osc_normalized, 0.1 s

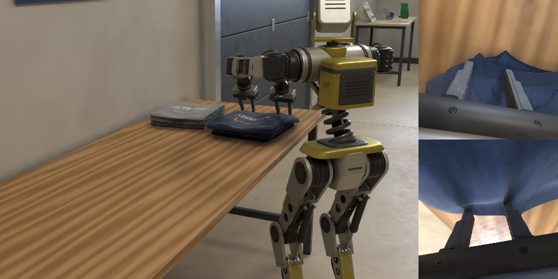R 520 -72 856, 27 -26 -93, 71 71 1, 46. L 647 57 859, 26 -27 -93, -71 -70 0, 46. Base. Camera -1638 1088 1457, 90 -33 -29, -34 -94 -1

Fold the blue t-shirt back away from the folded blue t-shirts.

[0.000, 0.000, 0.000, 0.000, 0.000, 0.000, 0.17, 0.001, 0.002, -0.002, 0.000, 0.000, 0.000, 0.17, 0.000, 0.000, 0.000]
